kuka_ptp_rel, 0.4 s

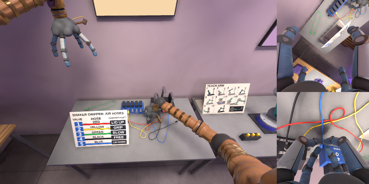R joints 46 45 -90 88 43 -68 -24, 735 -119 65, 28 21 -94, 34 89 30, 26, tips 0 -23 179, 22 0 178, 0 23 179, -22 0 178. L joints 46 106 -78 76 -77 105 -56, 765 336 658, 0 0 -100, 0 -100 0, 195, tips 0 110 179, 110 0 179, 0 -110 179, -110 0 179. Torso joints 514. Base. Camera 121 -2 962, 72 -3 -70, -4 -100 0

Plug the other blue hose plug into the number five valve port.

R: PTP_REL {A1 -8.72, A2 2.65, A3 1.66, A4 -7.87, A5 2.32, A6 -7.25, A7 2.42}
R: GRIP(26.5)
L: PTP_REL {A1 0.09, A2 0.03, A3 0.06, A4 0.18, A5 0.04, A6 0.00, A7 0.10}
